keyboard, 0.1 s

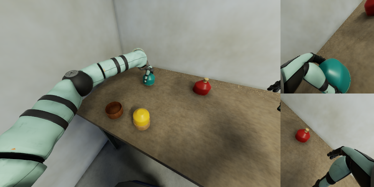R 423 235 203, -1 100 0, 56 0 83, 81, tips 13 -10 103, 18 89 104, 3 89 105. L 41 372 533, 0 100 0, -49 0 -87, 80, tips 12 8 104, 18 -87 105, 3 -83 106. Base. Head 12 32. Camera 436, -3 70 72, 100 5 0

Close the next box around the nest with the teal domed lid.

L> a2 r2 s8 x15
